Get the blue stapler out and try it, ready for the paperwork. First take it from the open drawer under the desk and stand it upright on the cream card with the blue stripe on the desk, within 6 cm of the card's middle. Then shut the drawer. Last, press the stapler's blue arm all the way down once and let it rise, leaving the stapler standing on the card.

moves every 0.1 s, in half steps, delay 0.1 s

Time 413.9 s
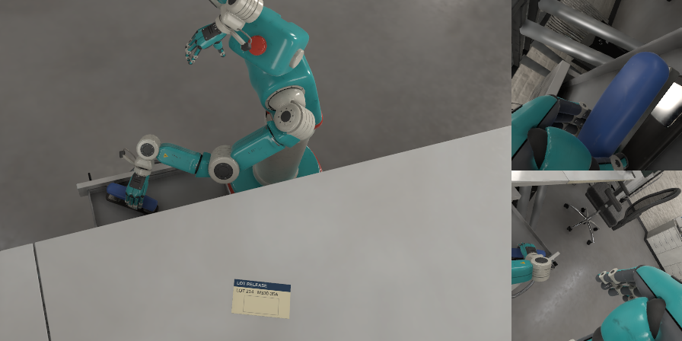C562 R501761456500600500406500467063t510492581i514569582m503570583r492570580l481569568e507755504 L458861409495598483527518595024t510490582i514455583m503458583r492452581l482449572e519833427

L504432499t501480495i500509497m500503498r500503499l500501500
L506424500t504464485i499519492m500507496r500505499l500502500
L507446502t506458475i499524488m500511494r500507498l500503500
Lt505462477r501508498l500503500
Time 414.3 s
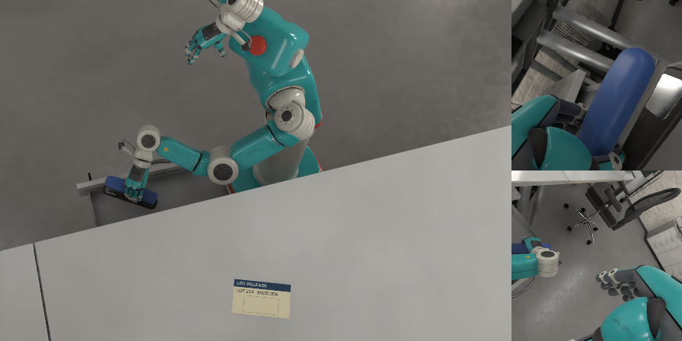C562 R501761456500600500406500467063t510492581i514569582m503570583r492570580l481569568e507754504 L459848409495598483527518594015t511483581i511457582m502459582r492454580l482450572e517830425

Lt504465478i502525488m501511494l500503500
Ll500503500
hold
hold
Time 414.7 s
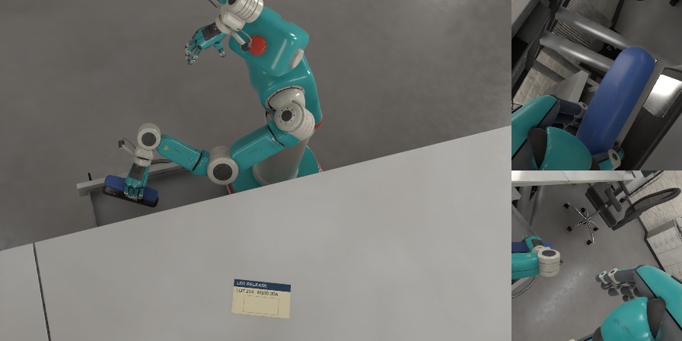C562 R501761456500600500406500467063t510492581i514569582m503570583r492570580l481569568e507754504 L459848409495598483527518595015t512483581i513457582m502459582r492455580l482452572e517830425

L501498502
hold
hold
Lt503465479i499524489m501510495
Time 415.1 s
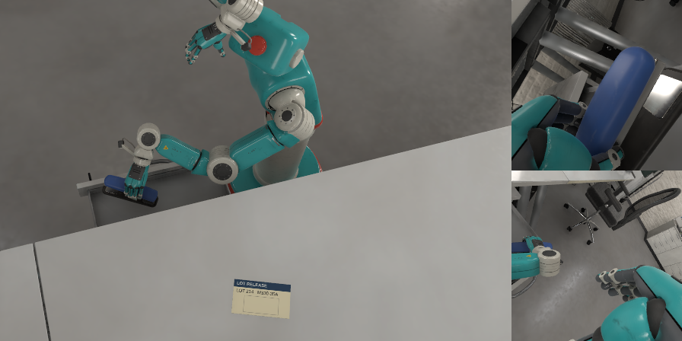C562 R501761456500600500406500467063t510492581i514569582m503570583r492570580l481569568e507754504 L459848409495598483527518594015t512483581i513457582m502459582r492455580l482452572e517829425

hold
hold
R502496501 L502494499
R503486503e498490501 L500482500501500502500e496482509
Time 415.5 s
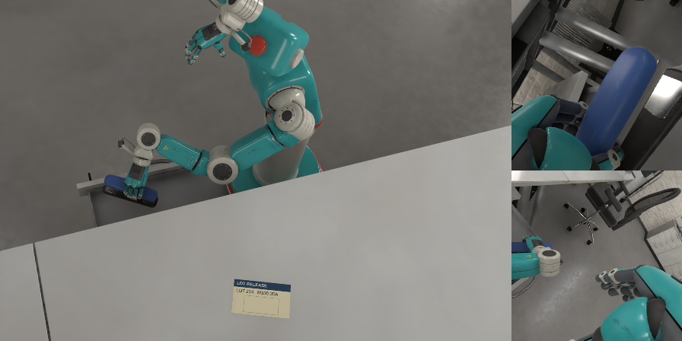C562 R501760456500600500406500467063t510492581i514569582m503570583r492570580l481569568e507754504 L458848409495598483527518595015t511483581i514457582m503459582r493455580l482451572e517829425

R505474503e499476502 L500468500e498470515
R505462503e500466500 L502458501e499458519
R503452503499500502500e503462497 L503450503e499452519
R502444501e507460494 L503444503e497448518
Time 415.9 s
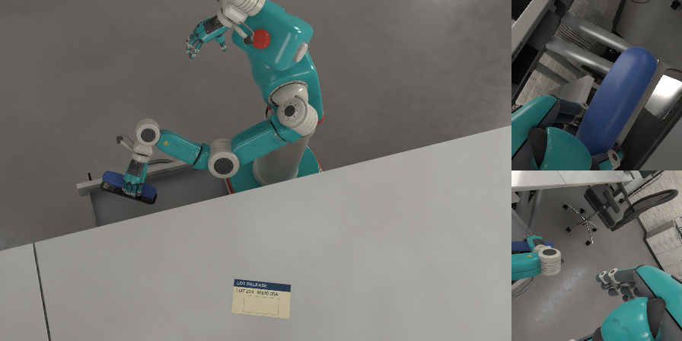C562 R501753456499600500406499467063t510492581i514569582m503570583r492570580l481569568e509747505 L458840409494598483527518595015t511483581i514457582m503459582r493455580l482451572e517822428

R502450501500500500500e505462495 L502448501e498450515
R502458501e501464498 L504454501e499450513
R501460502e500462500 L502456501e499450513
R501458502e500462500 L502454501e499448513
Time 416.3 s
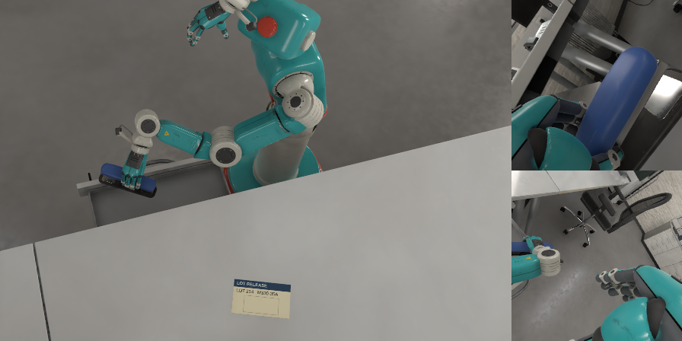C562 R501743456499600500406499467063t510492581i514569582m503570583r492570580l481569568e511738504 L458830409495598483527518595015t511483581i514457582m503459582r493455580l482451572e518812430

R501458502e499462498 L502456501t502465480m500510496r500506498l501503500e499448513
R502458501e499462498 L502456501e499448511
R502458501e499464498 L504456501e499448511
R502458501e501462498 L505456503i499523490l500502500e499448511
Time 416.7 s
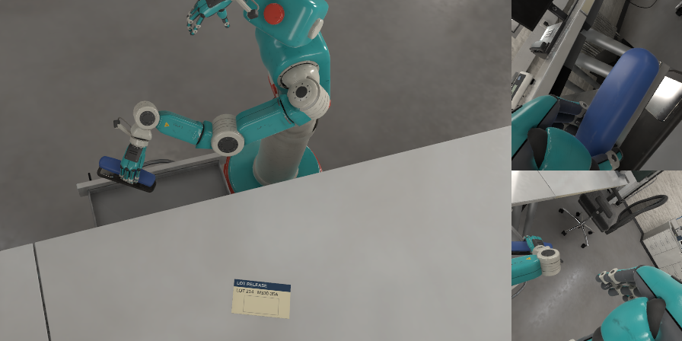C562 R501734456499600500406499467063t510492581i514569582m503570583r492570580l481569568e512730504 L458821409495598483527518595015t510483581i514457582m503459582r492454580l483451572e518801433

R501458502e502462499 L503456503e499446511
R501458502e499462498 L502456501e499446511
R501458502e499464498 L502456501e499444511
R501464502e496464499 L505462503i500524489l500502500e499446511
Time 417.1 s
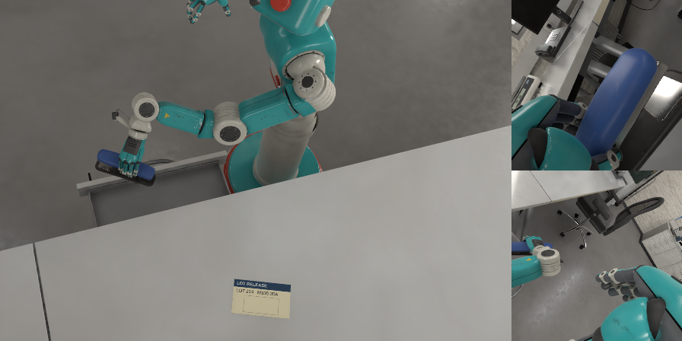C562 R501725456499600500406499467063t510492581i514569582m503570583r492570580l481569568e512721504 L458812409495598483527518595015t510483581i513457582m503459582r492454580l482451572e518791435

R501476502e490470503 L504474501e499450511
R501488502499500498500 L504486501
hold
hold
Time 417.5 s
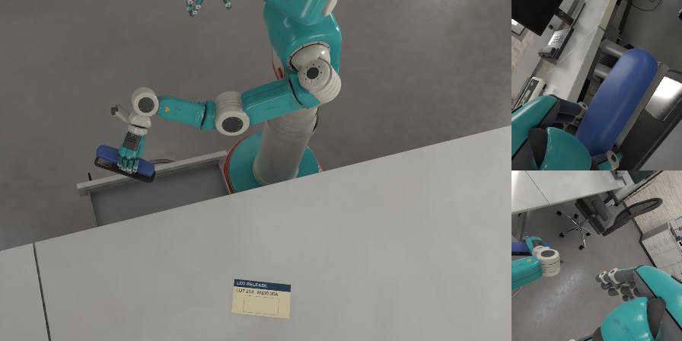C562 R501722456500600500406500467063t510492581i514569582m503570583r492570580l481569568e511717505 L458809409495598483527518595015t510483581i513457582m503459582r492454580l482450572e519786436

R502498501
hold
hold
L518482484499498498500
L539462462501494496500e515506465
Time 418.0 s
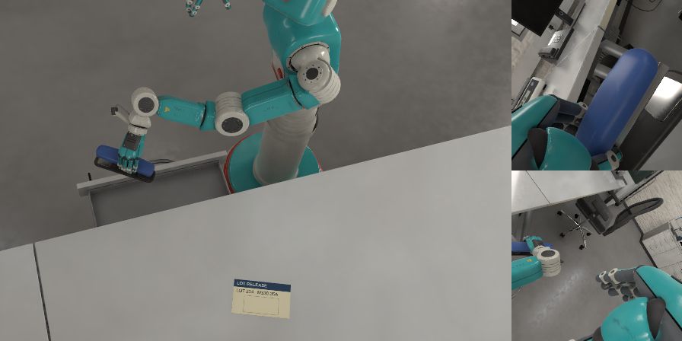C562 R501722456500600500406500467063t510492581i514569582m503570583r492570580l481569568e512717504 L458809409495598483527518595015t510483581i513457582m503459582r492454580l482450572e519786435

L558450446501492496500
L566446440501492496500
L569448435501492496500
L570452432501492496500t505465480l499502500
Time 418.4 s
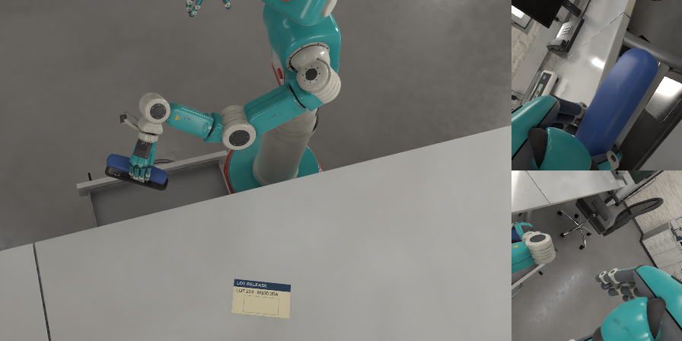C562 R501722455500600500406500467063t510492581i514569582m503570583r492570580l481569568e512717504 L472798395499599484522516596015t510483581i513457582m503459582r492454580l482450572e525789425

L574460431501492498500
L577466428501494498500
L579474428499494498500
L579482432499492498500
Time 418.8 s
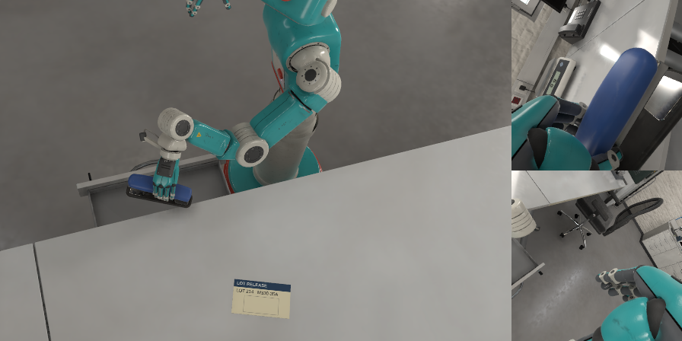C562 R501722455500600500406500467063t510492581i514569582m503570583r492570580l481569568e512717504 L486791381501599485518515597015t510483581i513457582m503459582r492455580l482451572e533790414

L579488434500492500500t504465481l500503500
L583488433500494500500
L584490429499494498500
L581494427501494498500
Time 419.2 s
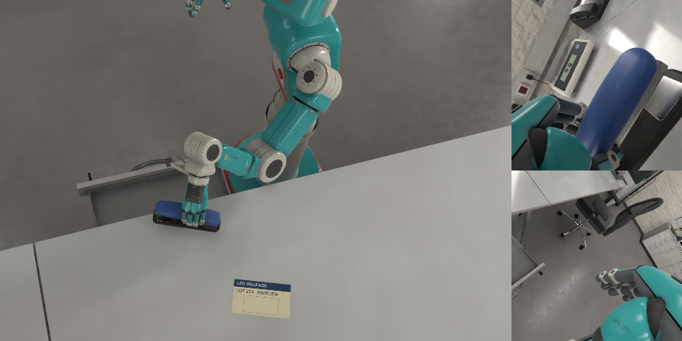C562 R501722455500600500406500467063t510492581i514569582m503570583r492570580l481569568e512717504 L503789366502599485513514598015t510483581i513457582m503459582r492455580l482451572e543790407

L580496430500494500500
L581494434500494500500
L582498435500494500500
L583506435500494500500
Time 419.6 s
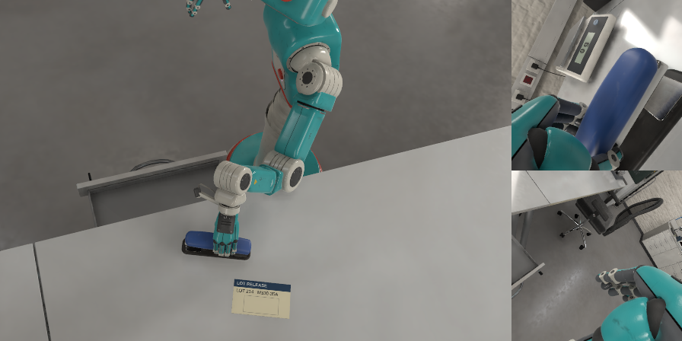C562 R501722455500600500406500467063t510492581i514569582m503570583r492570580l481569568e512717505 L520789350503599486509514599015t510483581i513457582m503459582r492455580l482451572e553789401

L584512437500494500500
L586514438500494500500
L577516447500494500500
L561518458499494498500
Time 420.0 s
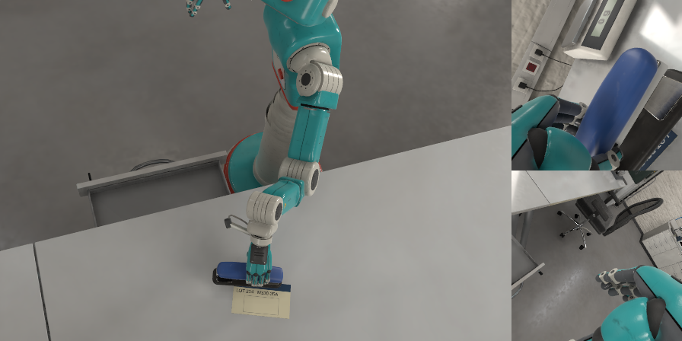C562 R501722455500600500406500467063t510492581i514569582m503570583r492570580l481569568e511717505 L538792336504599487505513599015t510483581i513457582m503459582r492455580l482451572e562786398

L535512478
L515504494
hold
hold
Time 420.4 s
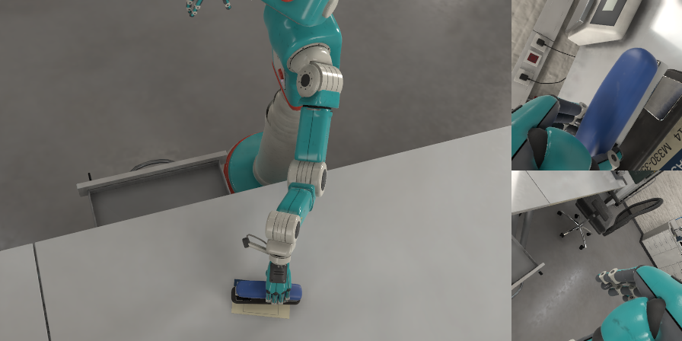C562 R501722455500600500406500467063t510492581i514569582m503570583r492570580l481569568e511717505 L544795331505599487503513599015t510483581i513457582m503459582r492455580l482451572e564786398

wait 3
L500496506
hold
Li499523490r499506498l501503499
hold
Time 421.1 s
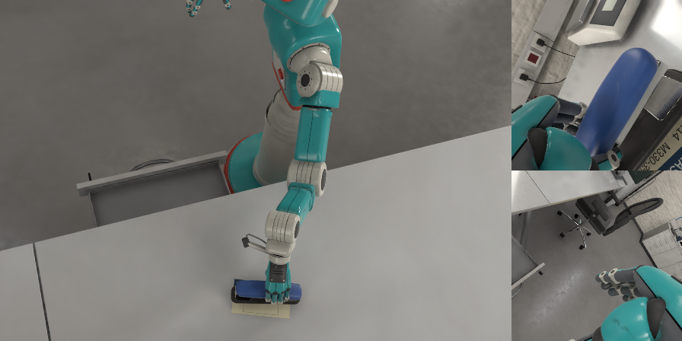C562 R501722455500600500406500467063t510492581i514569582m503570583r492570580l481569568e511717505 L544795332505599487503513599015t510483581i513457582m503459582r492455580l482451572e564786398

hold
L499514502499500502500
L496530501499500504500
L497528503
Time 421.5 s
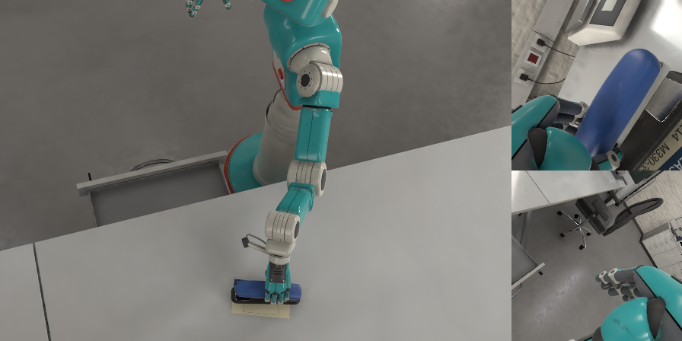C562 R501722455500600500406500467063t510492581i514569582m503570583r492570580l481569568e511717505 L543798331503599486503514599015t510483581i514457582m503460582r491455579l482451571e564787399

L499516504
hold
hold
hold
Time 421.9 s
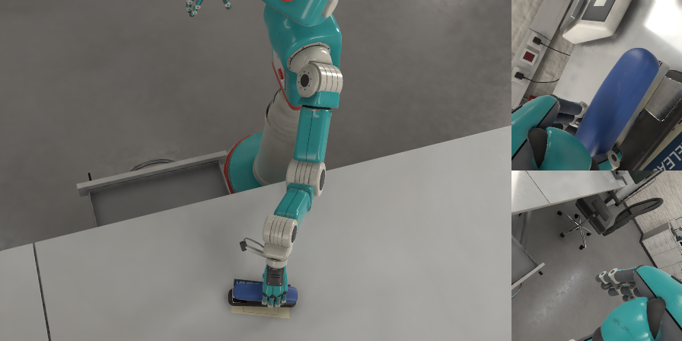C562 R501722455500600500406500467063t510492581i514569582m503570583r492570580l481569568e511717505 L543800332503599486503513599015t510483581i514457582m503460582r491455579l482451571e564788399

L501500504t503472488i499517494m500508497r501504499
Lt501490498i500506499m500503499r500502500l500501500
L499498504t500501500i499499500m500499500r500499500l500499500
Lt499503500i499497500m500497500r499497500l500497500
Lt500504500i500496500m500495500r500495500l500495500
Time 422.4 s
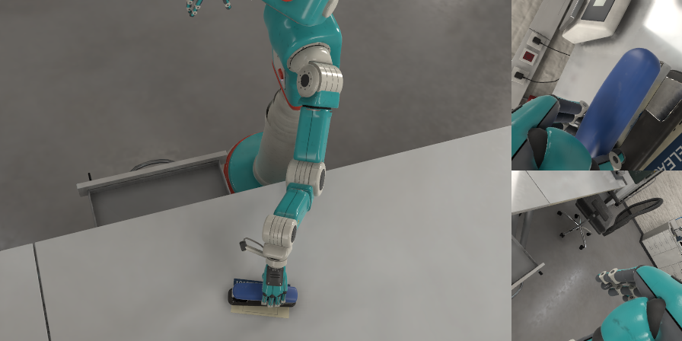C562 R501722455500600500406500467063t510492581i514569582m503570583r492570580l481569568e511717505 L542800332503599487503513599020t510486581i514454583m503458582r491453580l482450571e563788399

Lt500516501i500484500m500482501r500482500l500488499
Lt500521500i500478499m500478500r500483500l499485497
Lt500515500i499483499m500481500
Lt500506500i499493500r501494500
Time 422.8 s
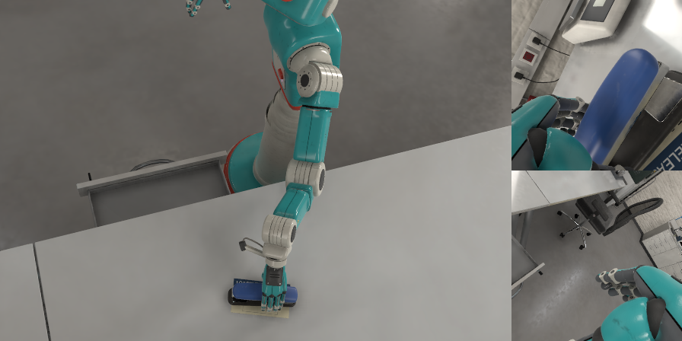C562 R501722455500600500406500467063t510492581i514569582m503570583r492570580l481569568e511717505 L542800332503599486503513599062t510506582i514433582m503435583r491435580l482434569e563788399

hold
Lm499499500
L499496504
L499490504
